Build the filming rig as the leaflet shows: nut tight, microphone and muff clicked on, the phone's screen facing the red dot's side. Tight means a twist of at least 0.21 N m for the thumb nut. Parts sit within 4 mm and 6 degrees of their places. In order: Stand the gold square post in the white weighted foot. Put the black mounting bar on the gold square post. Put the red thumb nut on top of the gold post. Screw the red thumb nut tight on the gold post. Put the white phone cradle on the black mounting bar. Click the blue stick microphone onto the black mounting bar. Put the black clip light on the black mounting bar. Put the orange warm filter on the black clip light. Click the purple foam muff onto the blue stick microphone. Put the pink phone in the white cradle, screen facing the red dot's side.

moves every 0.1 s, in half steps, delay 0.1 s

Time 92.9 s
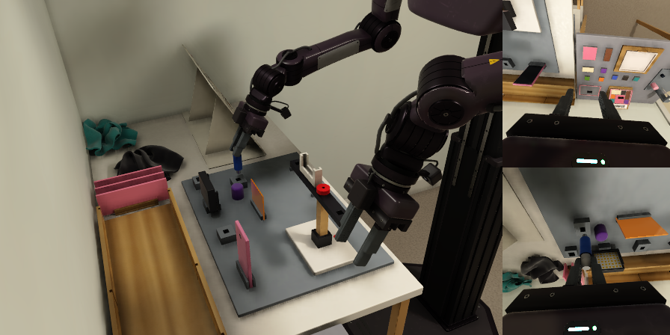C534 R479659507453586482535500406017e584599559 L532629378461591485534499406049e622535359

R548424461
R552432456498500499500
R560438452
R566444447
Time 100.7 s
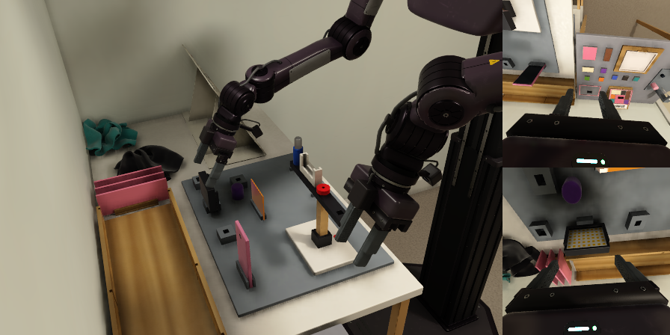C534 R459663485453587483535500406108e559597543 L532629378461591485534499406049e622535359

hold
R495512496
R491528491
R496542495500498500500
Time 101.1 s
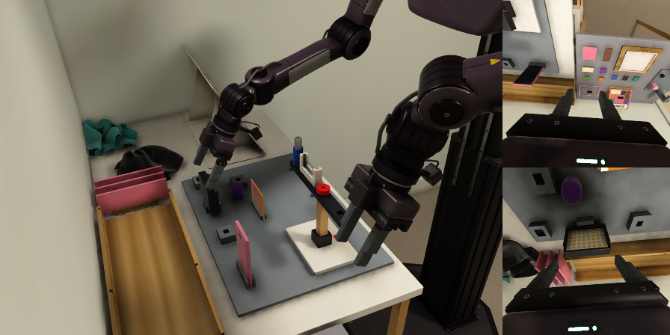C534 R458664484453587483535500406108e558597542 L532629378461591485534499406049e622535359

R502548501
R505542504
R502528504
R502516504
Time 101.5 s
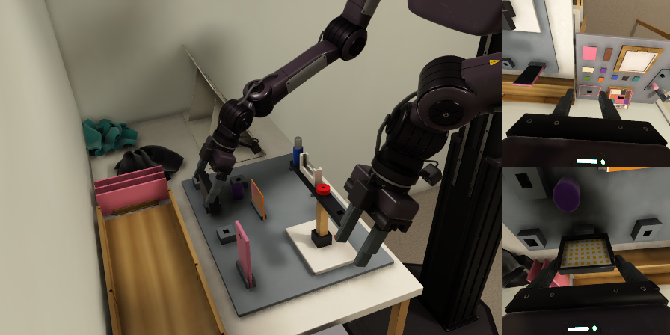C534 R457674483453587482536500407108e556596539 L532629378461591485534499406049e622535359

R503504502
hold
R503498502500500500460
R503498502500500500460
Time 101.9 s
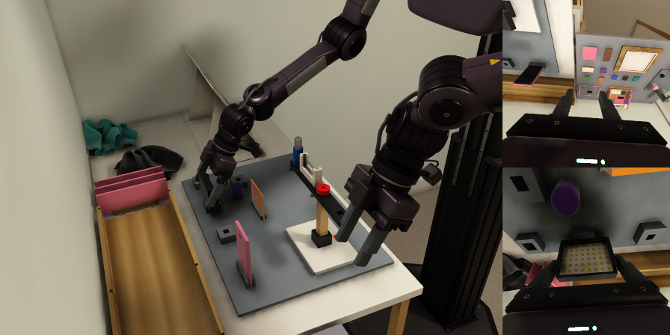C534 R458676483453587482536500407108e555595538 L532629378461591485534499406049e622535359

R502498501500500500460
hold
hold
R500498503499500502460
R500498503499500502490
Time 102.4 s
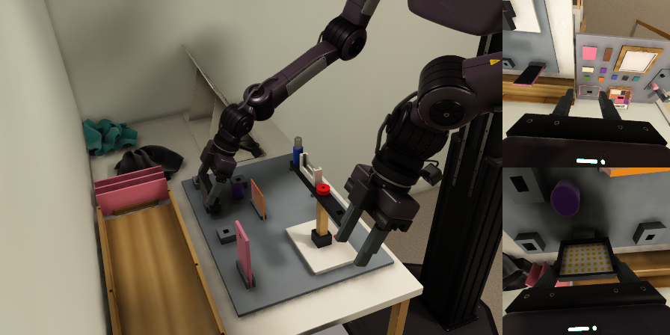C534 R458676483453587483536501407092e555595538 L532629378461591485534499406049e622535359

R502500504500500500490
R502496504500500500490
R502484501
R500466497
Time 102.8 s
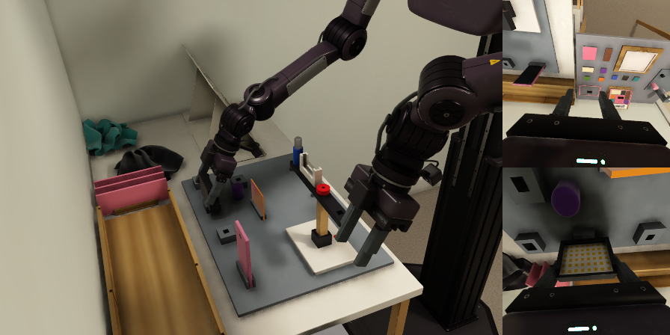C534 R458676483453586482536500407092e555595538 L532629378461591485534499406049e622535359

R505444496
R511426491
R525420483
R538420471498502499500e516504509
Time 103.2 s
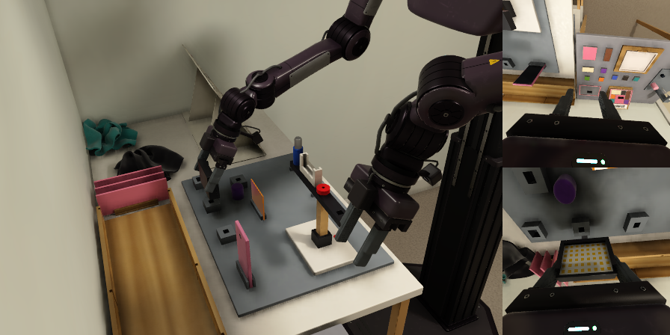C534 R459663481453586482536500407092e558597541 L532629378461591485534499406049e622535359

R553424462
R563430454
R568438451
R569442449
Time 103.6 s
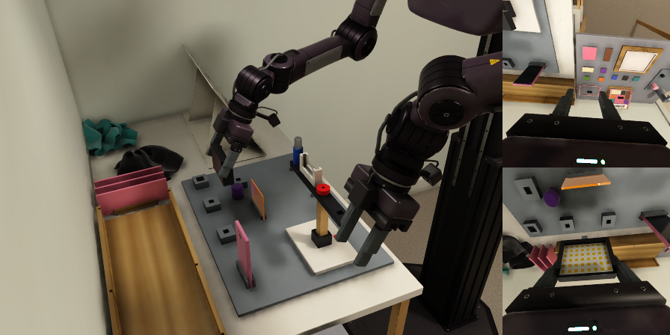C534 R471647472453586482535500406092e564598543 L532629378461591485534499406049e622535359

R571446450
R570448452
R574452450
R577458445
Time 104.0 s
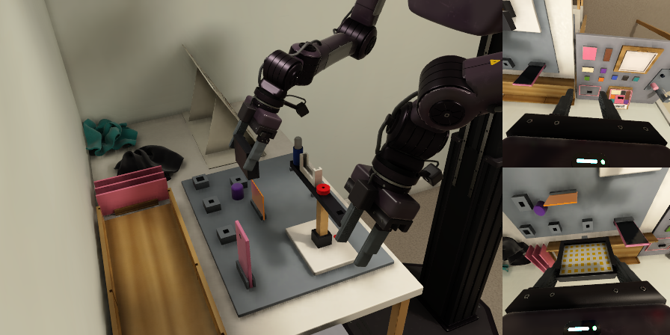C534 R487635460453586482535500406092e564598545 L532629378461591485534499406049e622535359

R580464445
R580466445498500499500
R579472443
R577478442
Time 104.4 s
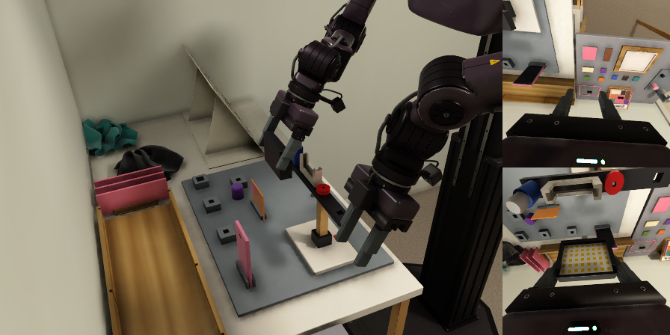C534 R505628447453586482535499406092e557596544 L532629378461591485534499406049e622535359

R581482440
R586488439
R584498443497500500500
R574512450
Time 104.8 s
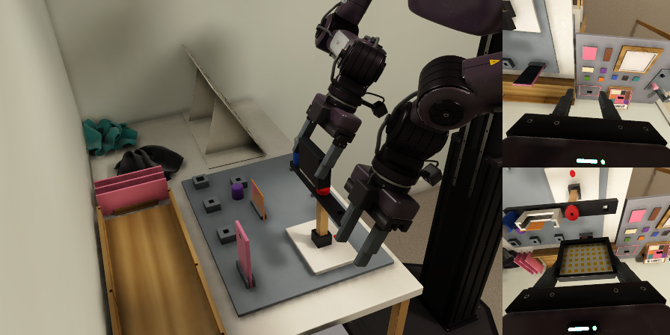C534 R523625433453586482535499406092e549592534 L532629378461591485534499406049e622535359

R556530464
R535544479
R516538492
R504526498
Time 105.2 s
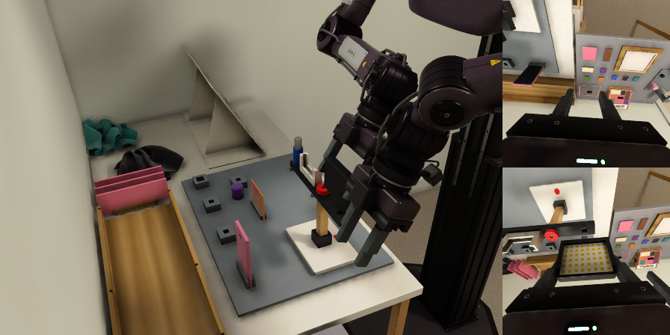C534 R533632426453586481535499406092e549591526 L532629378461591485534499406049e622535359

R502514501
R502506504
hold
R503500502500502500500
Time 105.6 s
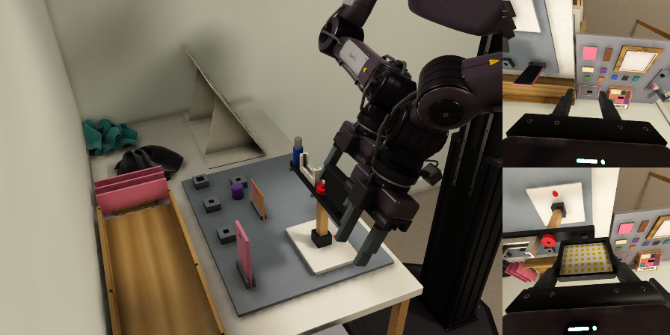C534 R533636425453586481535498406092e551592525 L532629378461591485534499406049e622535359

R502500501
R499498502500500500500
hold
R502498504
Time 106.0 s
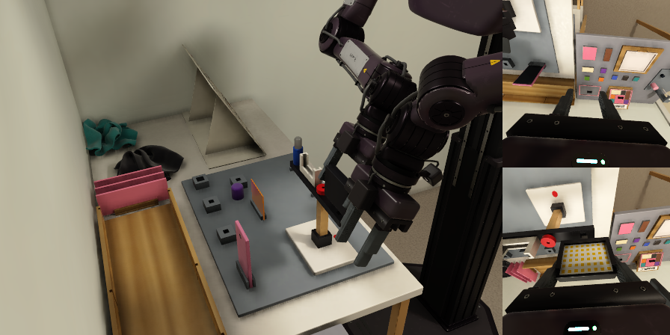C534 R533636425453586482534498406092e551592525 L532629378461591485534499406049e622535359

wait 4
R499498504
R498500506501500498500
R500502507
R501504506
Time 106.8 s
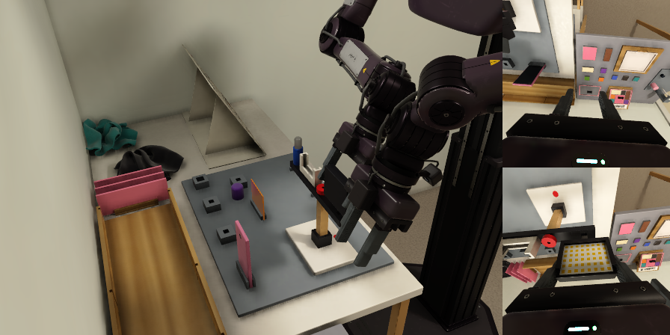C534 R533636426454587482534499406092e551592525 L532629378461591485534499406049e622535359

R500504503
R500502503
R502500501
R500502503
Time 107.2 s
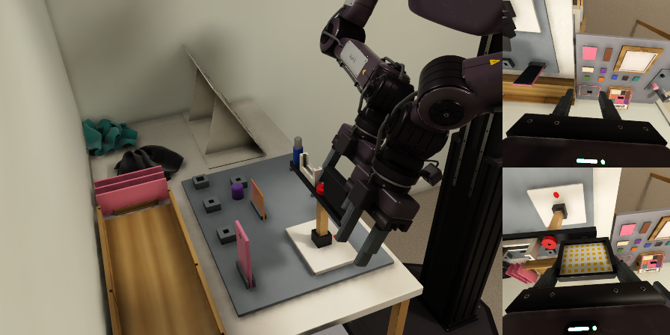C534 R533637426454587482534499406092e551592526 L532629378461591485534499406049e622535359

hold
R503500502
R503500502
R502502504
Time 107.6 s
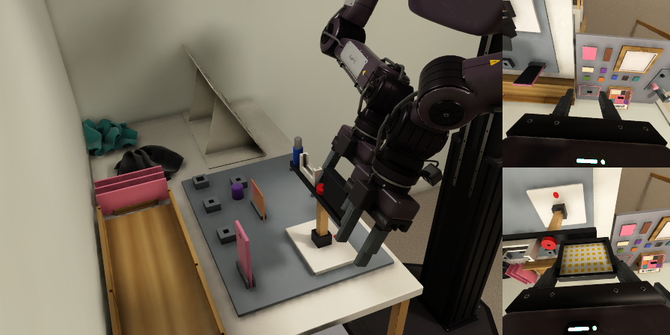C534 R533638426454587482534499406092e552592526 L532629378461591485534499406049e622535359

R502504504
R502508504
R502510504
R502508504
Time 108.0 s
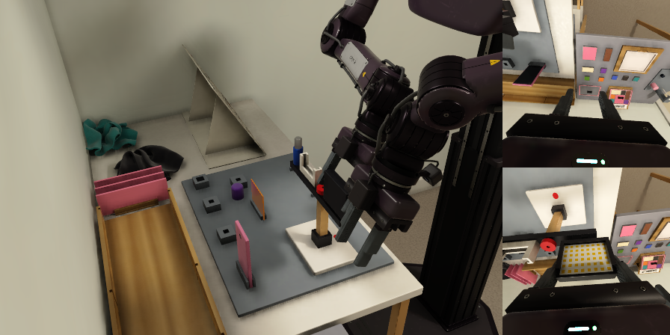C534 R533640426454587482534499406092e552593526 L532629378461591485534499406049e622535359

R500508503
R500506503
hold
R502500504
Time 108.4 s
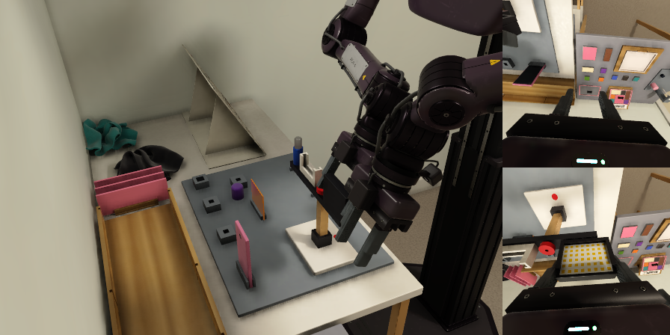C534 R533642426454587482534499406092e552593526 L532629378461591485534499406049e622535359

hold
hold
R500500503498500499514
R502500504498500499508
hold
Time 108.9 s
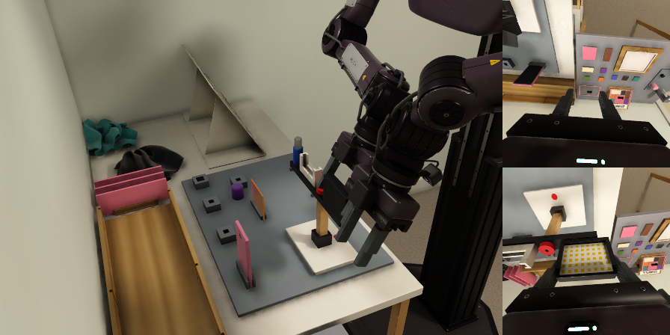C534 R533642426454587482534498406092e552593526 L532629378461591485534499406049e622535359

R500500503500500500500
R499488502
R502470501
R502454504
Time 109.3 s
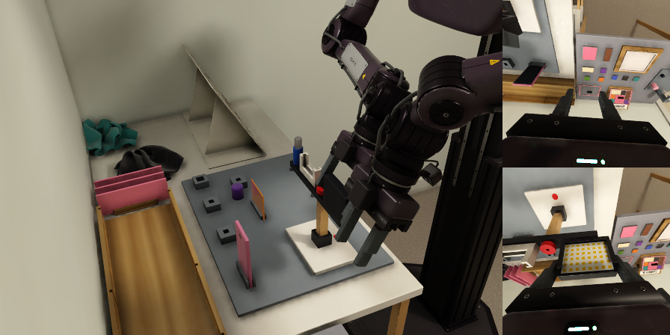C534 R533640426454587482534498406100e552593526 L532629378461591485534499406049e622535359

R502442507
R497444508499496502500
R487456511499492502500
R472472522498484506460
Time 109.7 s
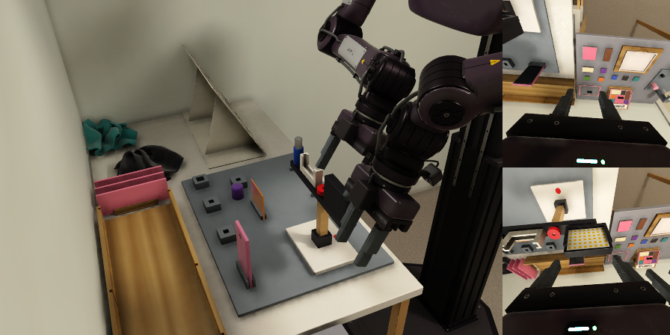C534 R532629427454586480536498407100e550592526 L532629378461591485534499406049e622535359

R454482536495474511460
R437490546491464516460
R429496550490458517500
R429502550488454516500e572524585
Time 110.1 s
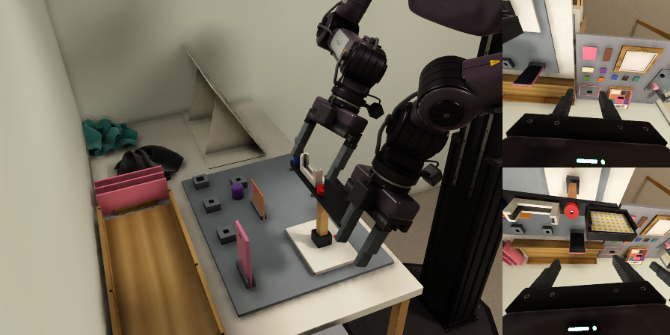C534 R520625434453581466557498418095e551593540 L532629378461591485534499406049e622535359

R432510549488452513460e584522561
R437516553490452510460e566514536
R443522558494450505460e525504516
R448530564499450502500
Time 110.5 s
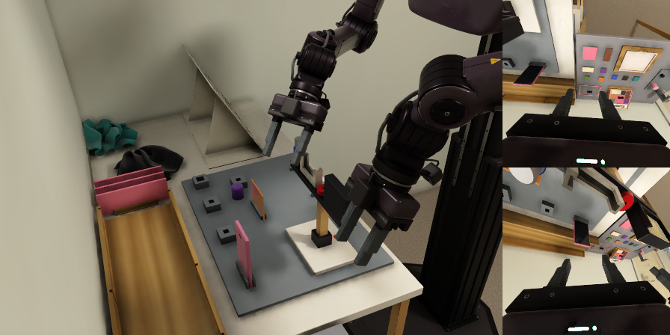C534 R505628445463574443583499444060e567597555 L532629378461591485534499406049e622535359

R452538572507448498500
R456544577514444495500
R466554577521444495500
R476564577527446497500
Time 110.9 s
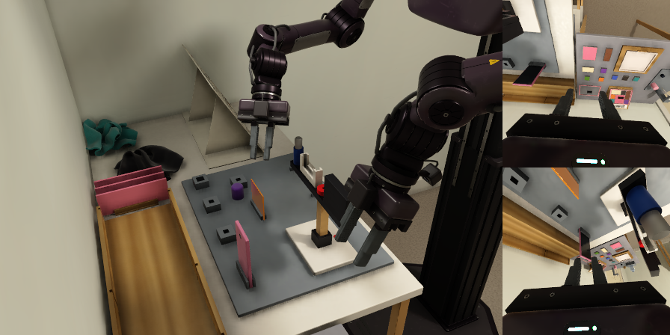C534 R495638461489578438598500483020e557594558 L532629378461591485534499406049e622535359

R488574571530450500500
R495580561530454502500
R501580550529460504500
R504570538524468505500
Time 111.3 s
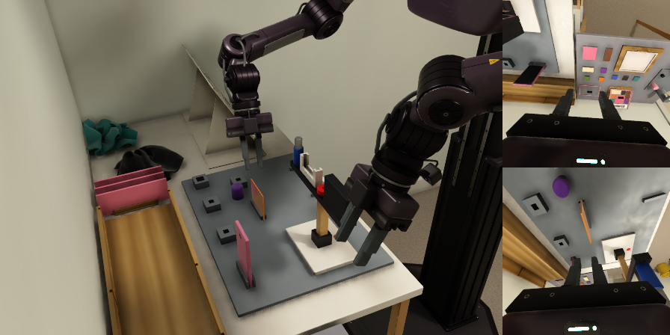C534 R493655476509590457598500520020e543586555 L532629378461591485534499406049e622535359

R506552522515478506500
R506534509509486504500
R505516504
hold
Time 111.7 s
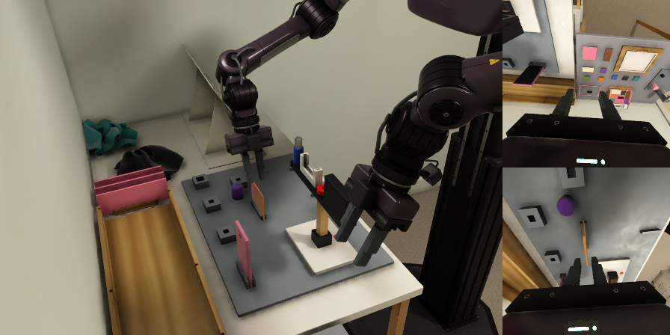C534 R493666479513594468594499535020e539584551 L532629378461591485534499406049e622535359

hold
R500498503
R500500503
R500506503
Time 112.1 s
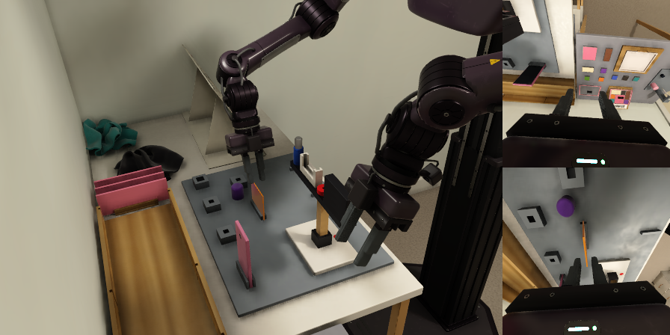C534 R493666480512594468594499535020e539584551 L532629378461591485534499406049e622535359

R502512501499498502500
R500516500
R500520503
R500518503
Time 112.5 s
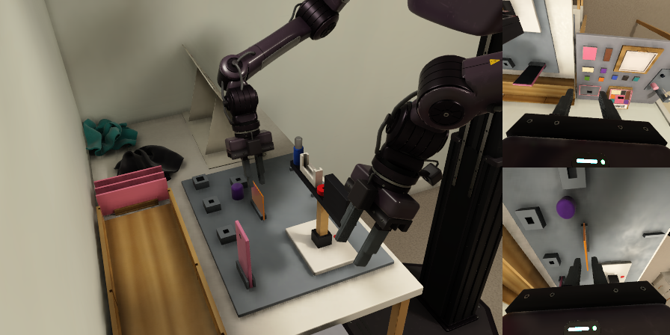C534 R493669479512594468593500536020e539584550 L532629378461591485534499406049e622535359

R502514501
hold
hold
R500498503498500499480
